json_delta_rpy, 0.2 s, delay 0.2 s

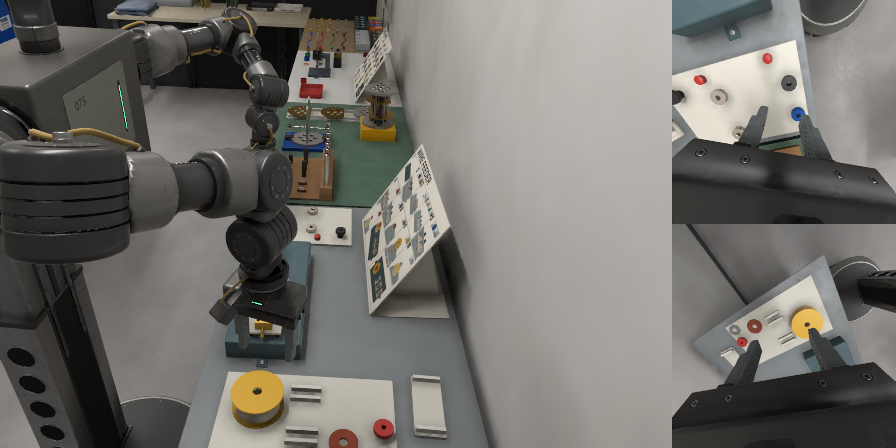R 485 -300 1113, 0 0 -100, -97 24 0, 66. L 333 422 974, 0 -1 -100, -91 40 0, 44. Camera 613 -855 1705, -5 84 -54, 100 8 4

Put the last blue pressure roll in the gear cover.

{"left": {"position": {"x": -5.6, "y": 13.1, "z": -26.1}, "rotation": {"roll": -0.3, "pitch": 0.0, "yaw": -1.6}}}
